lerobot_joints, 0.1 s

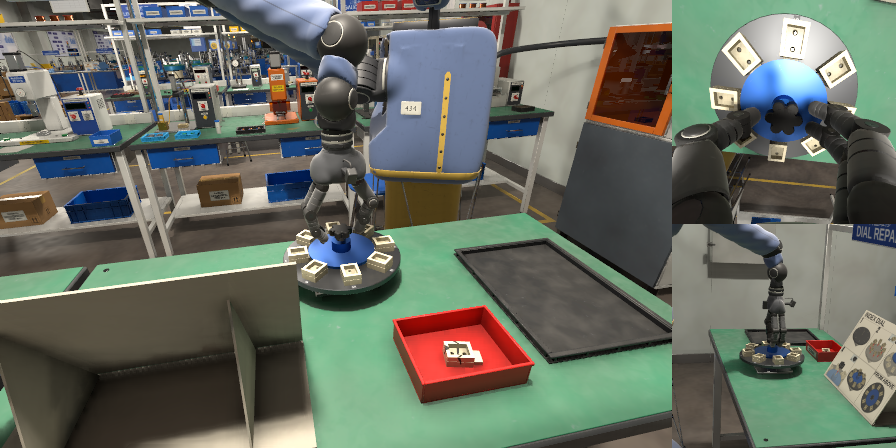R joints 125 31 -124 113 -66 22 -132, 709 -156 121, 0 0 -100, 49 -87 0, 62, tips 0 -43 176, 15 41 178, -15 41 178. Torso joints 553. Camera 1352 16 473, -86 -24 -46, -25 97 -4
{"j1.pos": 124.8, "j2.pos": 31.4, "j3.pos": -123.7, "j4.pos": 112.8, "j5.pos": -66.1, "j6.pos": 21.6, "j7.pos": -132.2, "grip.pos": 40, "thumb_x.pos": 0.0, "thumb_y.pos": -42.9, "thumb_z.pos": 176.3, "index_x.pos": 15.2, "index_y.pos": 41.3, "index_z.pos": 177.8, "middle_x.pos": -15.2, "middle_y.pos": 41.1, "middle_z.pos": 177.8, "t1.pos": 553.3}

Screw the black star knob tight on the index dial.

{"j1.pos": 125.7, "j2.pos": 31.1, "j3.pos": -125.1, "j4.pos": 113.0, "j5.pos": -64.6, "j6.pos": 21.9, "j7.pos": -153.7, "grip.pos": 41, "thumb_x.pos": 0.0, "thumb_y.pos": -43.1, "thumb_z.pos": 176.4, "index_x.pos": 15.2, "index_y.pos": 41.5, "index_z.pos": 177.8, "middle_x.pos": -15.2, "middle_y.pos": 41.4, "middle_z.pos": 177.8, "t1.pos": 553.3}
